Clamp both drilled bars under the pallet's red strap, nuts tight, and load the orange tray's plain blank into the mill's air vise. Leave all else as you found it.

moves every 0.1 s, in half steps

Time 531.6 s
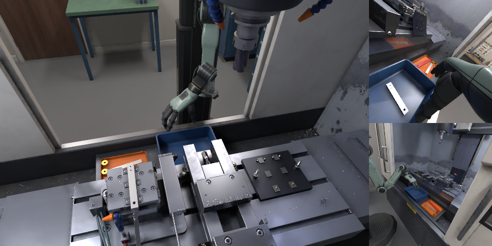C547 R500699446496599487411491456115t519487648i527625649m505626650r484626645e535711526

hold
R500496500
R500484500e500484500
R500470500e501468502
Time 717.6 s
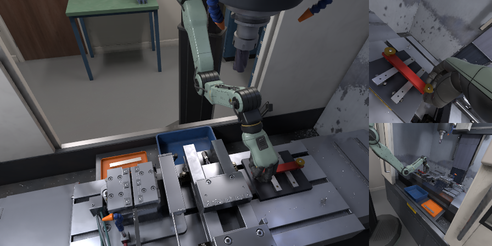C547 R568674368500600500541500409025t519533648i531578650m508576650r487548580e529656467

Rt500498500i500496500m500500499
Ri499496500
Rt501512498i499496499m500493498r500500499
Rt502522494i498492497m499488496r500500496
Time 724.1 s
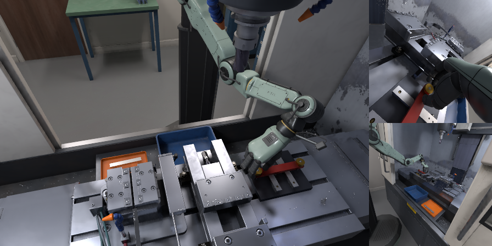C547 R568674368500600500408500462039t519527648i531585650m508585649r487548579e553634458

R500500500500462500500
R500500500500462500500
R498502501500464500500r500500501
R498502501500464500500
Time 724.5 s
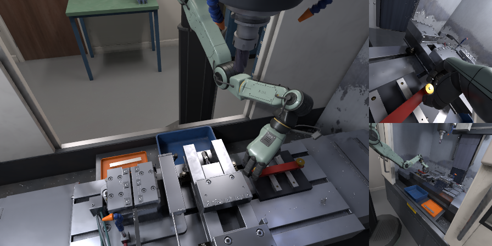C547 R568674368500600500425500434039t519527648i531585650m508585649r487548579e549644463

R500500500500462500500
R501500502499462498500
R500500500499464498500
R500500500500464500500
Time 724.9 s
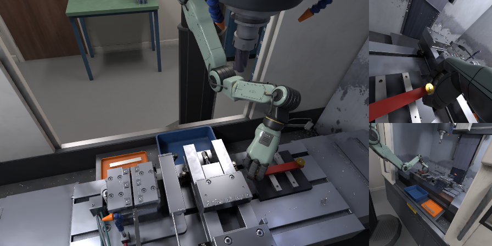C547 R568674368500600500447500415039t519527648i531585650m508585649r487548580e544651467

R500500500500462500500
R498500501500462500500
R498500501499462498500
R500500500499464498500
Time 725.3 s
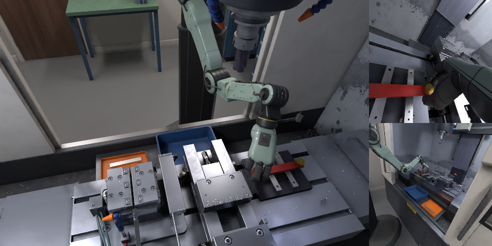C547 R568674368500600500475500403039t519527648i531585650m508585649r487548580e539655469

R500500500502464499500
R498500501502462499500
R498500501499462498500
R500500500499464498500
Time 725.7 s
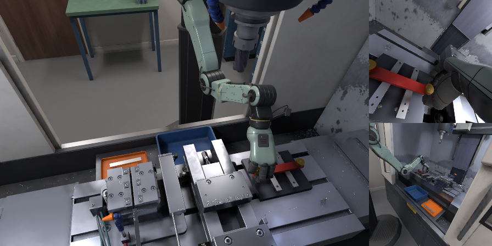C547 R568674368500600500504500400039t519527648i531585650m508585649r487548580e535657469

R500500500500464500500
R500500500500462500500
R497500499502462499500
R497500499502466499500
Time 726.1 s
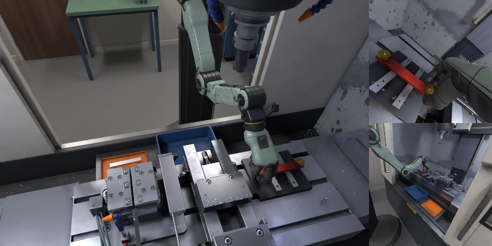C547 R568674368499600500533500405039t519527648i531585650m508585649r487548580e531657468

R500498500501480497500
hold
R500500500500500500500
hold
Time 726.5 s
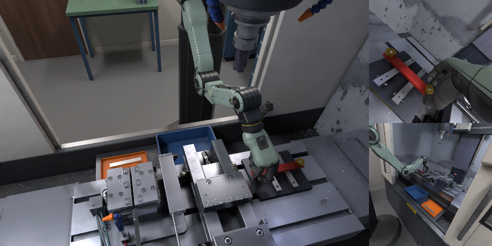C547 R568674368500600500541500409039t519527648i531585650m508585649r487548580e529657467

Rt500501500m500499500
Rt500504500i499496500m500496500
hold
Rt500504500i500496500m500496500
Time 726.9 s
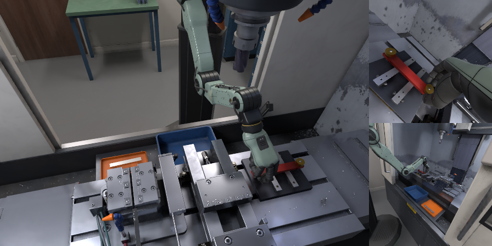C547 R568674368500600500541500409033t519530648i530582650m508582649r487548580e529657467

Rt500503500i500496500m500496500
Rt500503500m500496500
Rt500503500i500496500m500496500
Rt500499500i500496500m500496500
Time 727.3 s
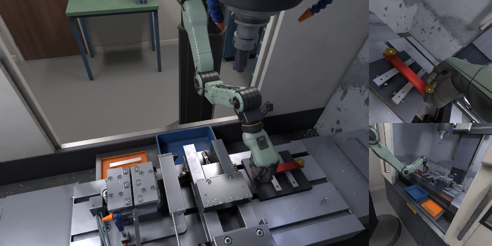C547 R568674368500600500541500409026t520533649i531578650m508577650r487548580e529657467

Ri500496500m500496500
Ri500496500m500501500
Ri500496500
Rt500506499i500499499m500497499r500500499
Rt501517496i499494498m500491497r500500497
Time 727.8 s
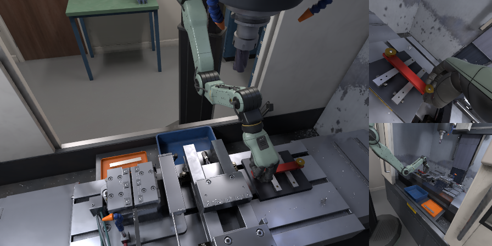C547 R568674368500600500541500409023t519533648i531574650m508576650r487548579e529656467

Rt502519495i498492497m500490496r500500496
Rt502520494i498490497m500490496r500500496
R498498501500502500500t502521494m500489496r500500496
R497500499500516500500i499490497r500500497
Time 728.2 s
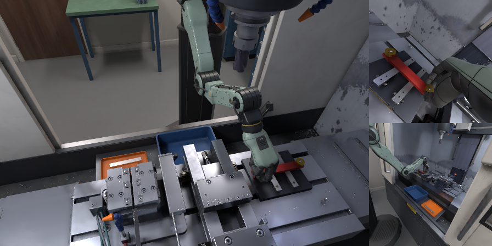C547 R568674368500600500539500408020t519535648i531573649m508575649r487548574e529657467

R497500499500532500500t502522493i498489496m499488495r500500497
R497500499500538500500t503525492i498488496m499487495r500501497
R497500499500538500500t505528490i497487495m499484493r500501497
R496500498500538500500t507530490m499483493r500501497
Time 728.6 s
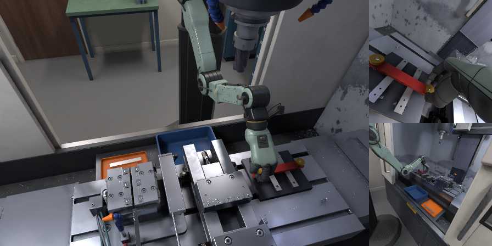C547 R569675368501600500512500401020t515535648i531571649m509576650r487549570e533657469

R494500499501540502500t509530489r500501497
R493500500499540503500m498482492
R493500500499536503500r499502499
R490500500500524500500
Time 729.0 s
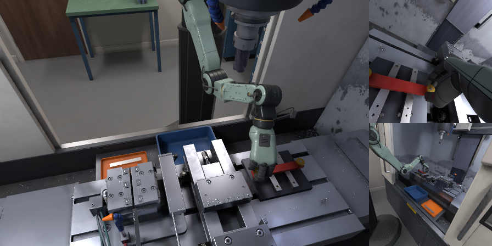C547 R569675368500600500486500401019t516536648i531570648m508578650r486551568e537656469

R490500500
Rt510528490i498490497
R490500500501502502500
R490498500501504502500
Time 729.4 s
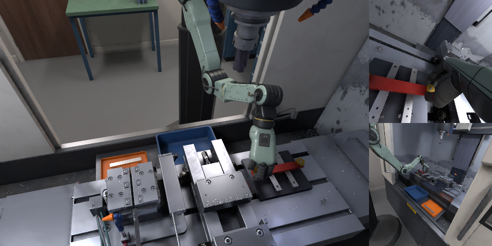C547 R569675368500600500485500401019t517536648i531570649m508577650r486552568e538656469

R492500498501518502500
R492500498500534500500t510528490i497490496m499480491r500500499
R490500500500540500500
R493500500501538502500
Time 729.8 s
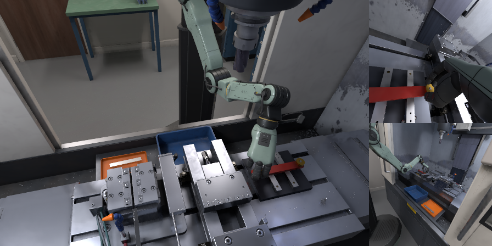C547 R568675368501600499463500407019t516536648i531572649m509577650r486552567e541654468

R494500499501524502500t511529489i497488495
hold
R493498505
hold
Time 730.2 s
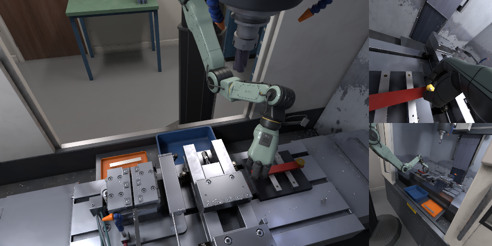C547 R569675368500600499457500410018t523536648i531571649m509576650r486552567e542652468

R494498502500506500500t503528490i498490497
R495498503500518500500
R492498503503532501500
R492500503503540501500
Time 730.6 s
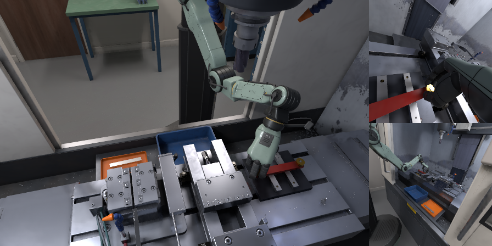C547 R569675368500600500446500416018t521536648i531570649m509577650r486552567e544650466

R492500503501540502500
R492498506501540502500
R491498508500540500500t499528490i498492497m498476490
R491500508500540500500
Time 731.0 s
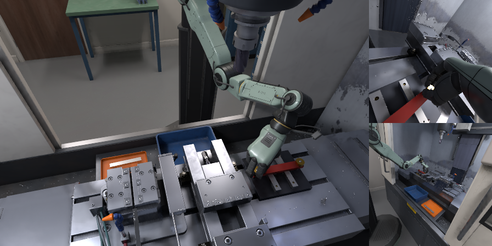C547 R569675367500600499422499438008t528543647i530564647m508576650r486552567e549644463

R493498507503538501500
R494498509503524501500t494523491i499496499m499476489
Rt495518492i499492497m499482493
R505498511t495518492i498489496
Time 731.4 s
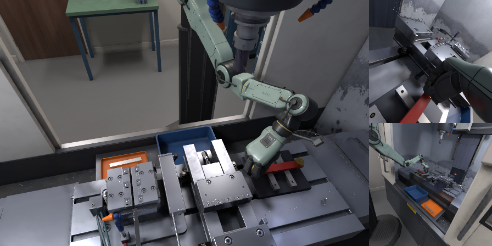C547 R567675366500600499413500450000t529551645i530565648m508570649r486552567e551638460

Rm498484493
R506498513t495518492i498488496
Rt496517493
R508496509t494511496i499492498m500488495r501499503
R511494505t492497501i500501500m500497498r501497507
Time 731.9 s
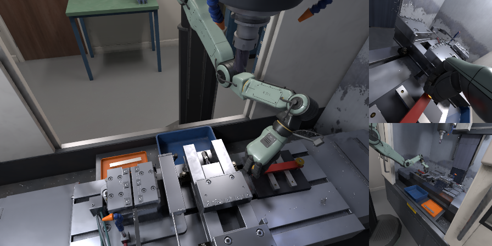C547 R567674367500600499413499450000t529552645i530566649m508570650r486551569e551638459

R512486504t491487504i501507501m500503500r500499509
R512480504t491486504i501507501m500503500r500500508
R508478504t491485503m500501499r500499506
R501478502t495491501
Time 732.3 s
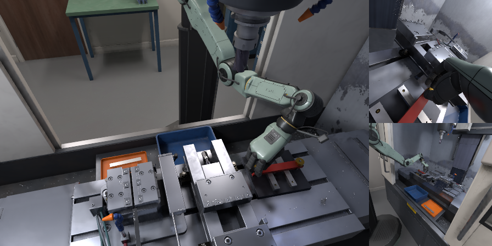C547 R569671367500600500414500450015t520539649i531573650m508575650r487549578e552636459

R497486499t499498500
R496496498t501502500
hold
hold
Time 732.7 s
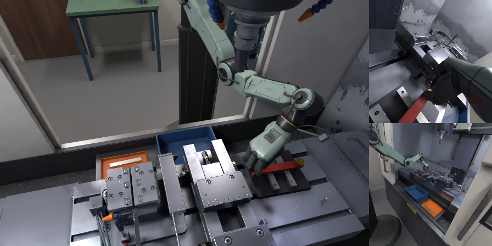C547 R569669367500600500414500450016t519538649i531573650m508574650r487548579e552635458

R501500502500494500500t501499500i500502500m500501500
R499498503500488500500t501495500i500506500m500505500
R498498504500480500500t500492500i500509500m500508500
R499498503500472500500t500490500i500510500m500510500
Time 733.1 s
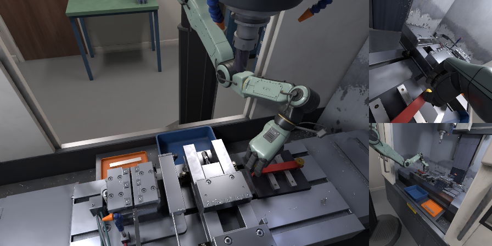C547 R569669367500600500419500442026t520534649i531579650m508579650r487548579e551638460

R498500504500468500500t500492500i500508500m500508500
R498498504500466500500
R498498504500466500500
R499498506500466500500t500499500
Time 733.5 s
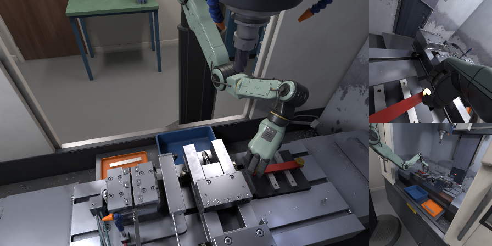C547 R568668368500600500439500421041t519526649i531587650m508586650r487548579e547646464

R499500506500464500500
R498500504499464498500
R498498504501466497500
R498498504502466499500
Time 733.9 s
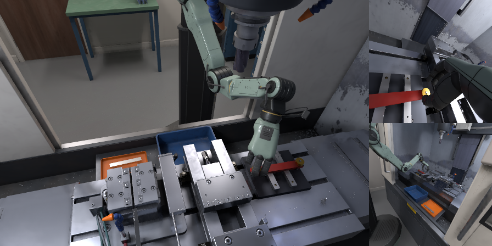C547 R568668369500600500463500407042t519526649i531587650m508586650r487548579e543651467

R498498504500464500500
R498498504500464500500
R499500506500470500500
R499498503499474498500
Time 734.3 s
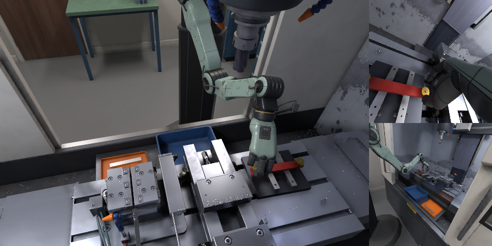C547 R568668370499600500485500401042t519526649i531587650m508587650r487548579e538655468

R498498501499480498500
R498500501502486499500
R499500503502492499500
hold
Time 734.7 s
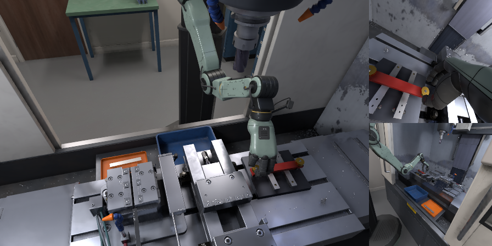C547 R568668370500600500497500400042t519526649i531587650m508587650r487548579e536656468

hold
hold
R497514499
R497526499
R496530501
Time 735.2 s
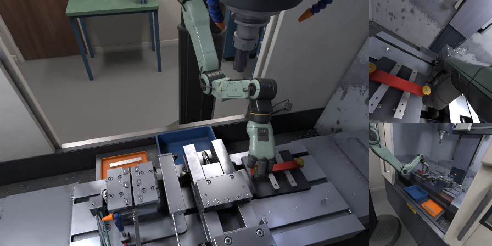C547 R567670370500600500497500400042t519526649i531587650m508587650r487548579e536657469

R496526501
R498518501
hold
hold
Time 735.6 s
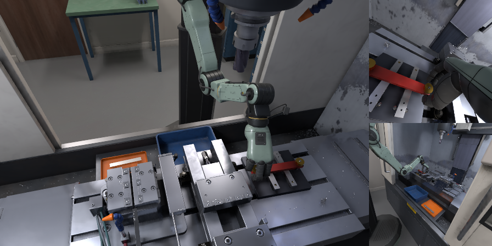C547 R567675370500600500497500400042t519526649i531587650m508587650r487548579e535658471

hold
Rt500504500i500496500m500497500
Rt500506500i500495500m500495500
Ri500495500
Rt500505500i500494500m500495500
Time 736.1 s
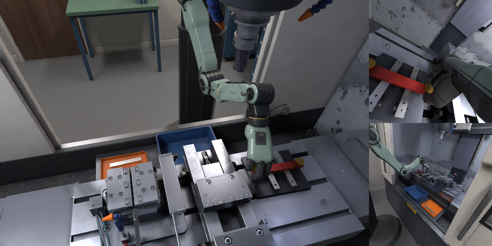C547 R567674370500600500497500400031t519532649i531581650m508582650r487548579e535658471

Rt500505500i500495500m500495500
Ri500494500m500495500
Rt500499500i500494500m500495500
Ri500499499m500495500
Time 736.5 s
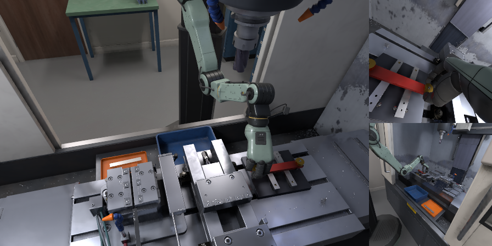C547 R567674370500600500497500400024t519533649i531576651m508576650r487548579e535658471

Ri499500499m500495500
R498500501t501514497i499493498m500496498r500500499
Rt502524493i498487497m500493496r500500496
hold
